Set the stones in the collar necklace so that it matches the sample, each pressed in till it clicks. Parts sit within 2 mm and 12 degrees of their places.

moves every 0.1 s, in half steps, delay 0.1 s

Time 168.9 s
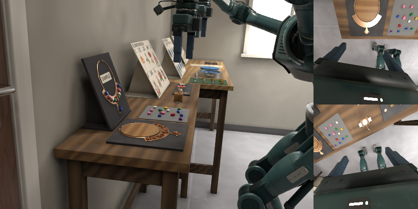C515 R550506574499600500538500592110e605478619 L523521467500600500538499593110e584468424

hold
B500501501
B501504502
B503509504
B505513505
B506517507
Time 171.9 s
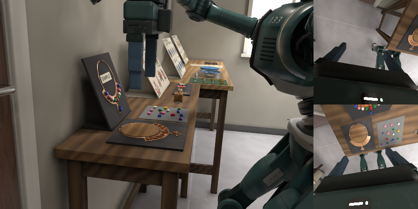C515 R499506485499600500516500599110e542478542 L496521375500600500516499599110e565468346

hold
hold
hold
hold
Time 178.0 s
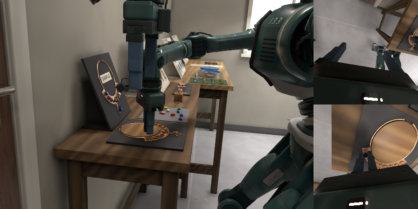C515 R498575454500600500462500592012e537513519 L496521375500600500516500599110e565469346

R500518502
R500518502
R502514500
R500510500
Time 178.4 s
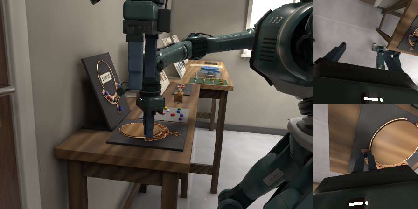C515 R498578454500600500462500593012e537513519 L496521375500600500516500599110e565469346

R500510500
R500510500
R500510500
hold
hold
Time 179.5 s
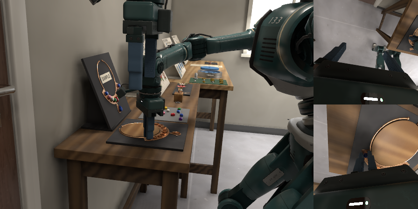C515 R498579454499600500462500592012e537514518 L496521375500600500516500599110e565469346

hold
hold
hold
R500504500
R500506500
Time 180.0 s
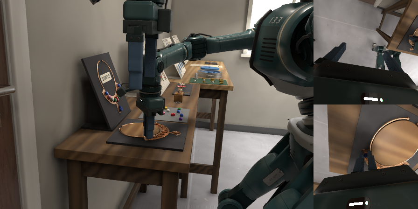C515 R498578454499600500462500592012e537514519 L496521375500600500516500599110e565468346

R500506500
R500502500500500500515
R500502500500500500510
hold
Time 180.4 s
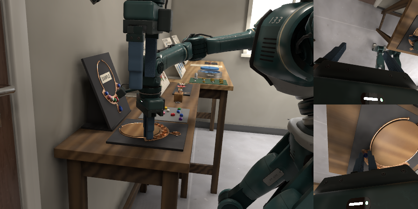C515 R498579454499600500462500592017e537514518 L496521375500600500516500599110e565468346

hold
hold
R500490500
R500478502
R499466510
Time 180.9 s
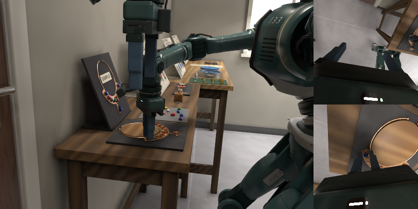C515 R498578454499600500462500592022e537514518 L496521375500600500516500599110e565469346

R500464523
R501472544500496500500
R500484564500494500500e500488564
R501490587500492498500e506488582
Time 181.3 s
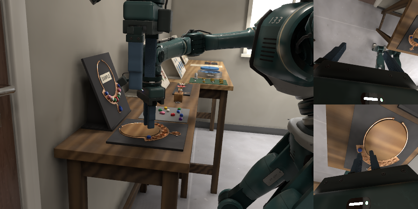C515 R498571463499600500460500592022e537510529 L496521375500600500516499599110e565468346

R501494601500490498500e512488592
R502496608500490500500
R502496606500490500500
R502500606500490498500
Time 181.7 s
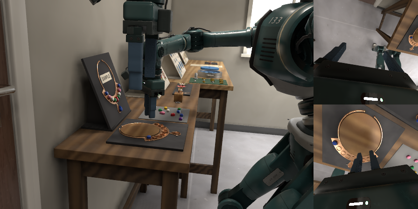C515 R498570483499600500454500589022e539508544 L496521375500600500516499599110e565469346

R502504606500490498500
R502508608500492500500
R502510608500490500500e540496570
R502512606500490498500e540494562
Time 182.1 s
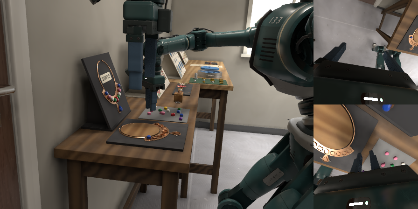C515 R499571506499600500448500585022e547509562 L496521375500600501516499599110e565469346

R503514604500490498500e543496558
R503518596500492500500
R500516581500494500500
R501514560500494500500
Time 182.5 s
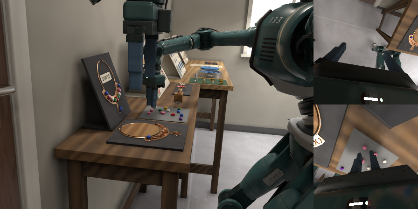C515 R499575530500600499441501581022e557509577 L496521375500600500516500599110e565469346

R500512539
R499508518
R500502506502500500500
hold
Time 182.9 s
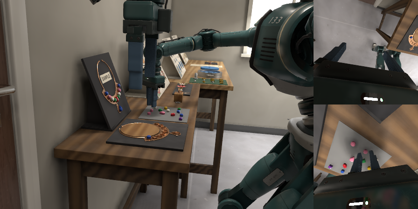C515 R499576535500600500440500580022e560509579 L496521375500600500516500599110e565468346

hold
R500512498
R500524498
R500526498
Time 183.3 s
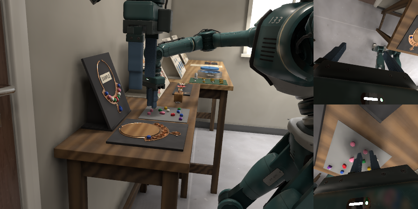C515 R499579535500600500440500580022e560510579 L496521375500600500516500599110e565468346

R500516500
R500508500
hold
hold
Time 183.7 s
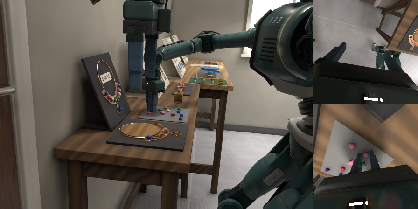C515 R499581535500600500440500580022e560512578 L496521375500600500516500599110e565468346

R500500500500500500485
hold
hold
hold
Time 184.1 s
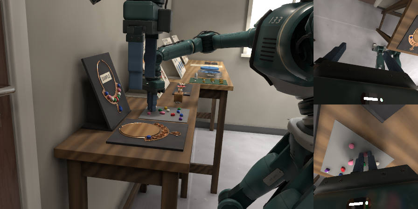C515 R499581535500600500440500580013e560512578 L496521375500600500516500599110e565468346

R500498500
R500490500
R500480498
R501468490
R501462480
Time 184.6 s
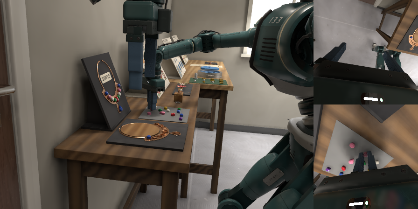C515 R499579535500600500440500580012e560511579 L496521375500600500516500599110e565468346

R503470457e483482485
R504482437
R502488418
R504488404
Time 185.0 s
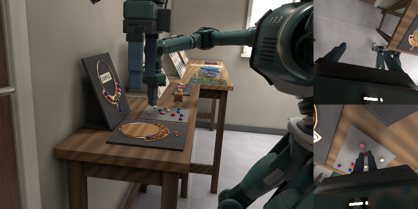C515 R500573526500600500440500580012e556508575 L496521375500600500516500599110e565468346

R506488396
R504492396e458498438
R503496398e461500434
R503498398e464500431
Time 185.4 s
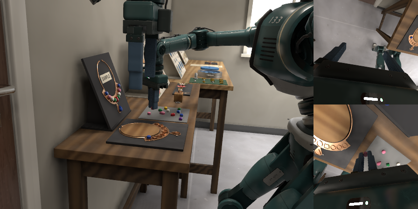C515 R501570504500600500440500580012e547508563 L496521375500600500516500599110e565468346

R505502398
R505506398
R505508398
R505510398
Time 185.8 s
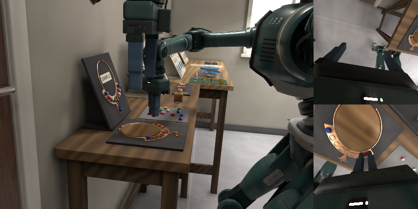C515 R502571482500600500440500580012e540509547 L496521375500600500516500599110e565469346

R505512408
R503514422e491504428
R502512443
R502510461
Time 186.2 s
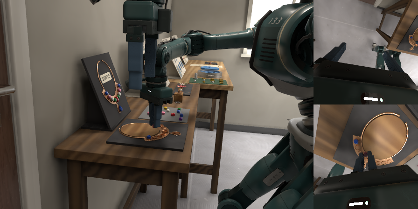C515 R503573462500600500440500580012e537511529 L496521375500600500516500599110e565469346

R501506482
R499502496
hold
hold
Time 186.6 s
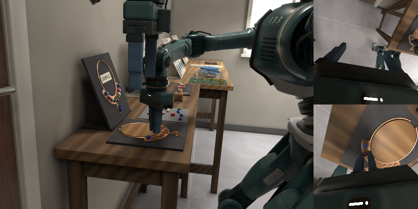C515 R503575457500600500440500580012e537512525 L496521375500600500516500599110e565468346

R502510500
R501520502
R500522502
R500516500
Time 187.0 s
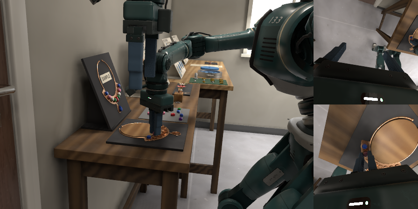C515 R503577457500600500440500580012e537513525 L496521375500600500516500599110e565468346

R500510498
R500508500
R500510500
R500514500
hold
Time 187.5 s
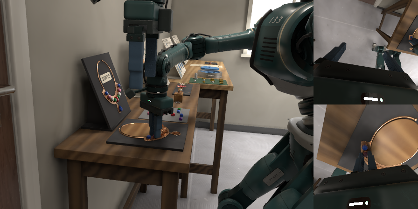C515 R503579457500600500440500580012e537514524 L496521375500600500516500599110e565468346

hold
R500508500
R500502500
R500498500
R500496500
R500494498
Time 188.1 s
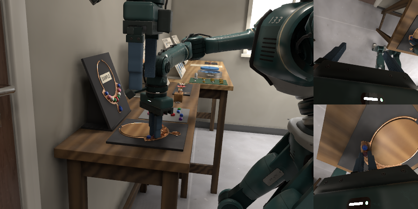C515 R503579457500600500440500580012e537514524 L496521375500600500516499599110e565469346

hold
R500498500
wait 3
R500502500
R500506500
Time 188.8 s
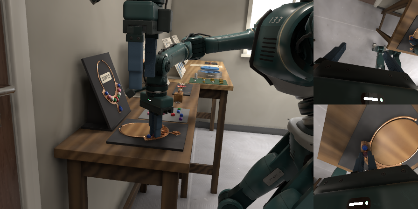C515 R503578457500600500440500580012e537514524 L496521375500600500516500599110e565468346

hold
R500502500500500500515
R500502500500500500509
hold
